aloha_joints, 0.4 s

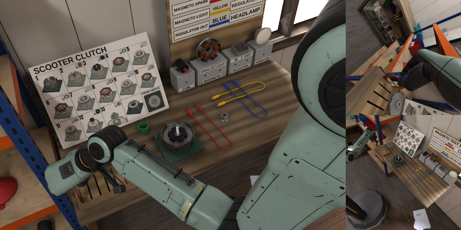R joints -15 3 97 22 -61 -73, 586 202 117, 45 -12 -88, 26 97 0, 2, tips 20 41 149, 22 71 150, 8 53 89, -13 48 80. Torso joints 833. Camera 29 248 856, 56 -41 -72, -64 -76 -6
[-0.270, 0.055, 1.701, 0.385, -1.062, -1.271, 0.01, 0.020, 0.041, 0.149, 0.022, 0.071, 0.150, 0.008, 0.053, 0.089, -0.013, 0.048, 0.080, 0.833]

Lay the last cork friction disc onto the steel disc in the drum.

[-0.263, 0.063, 1.666, 0.397, -1.039, -1.291, 0.01, 0.020, 0.041, 0.149, 0.022, 0.071, 0.150, 0.007, 0.053, 0.089, -0.013, 0.048, 0.080, 0.833]
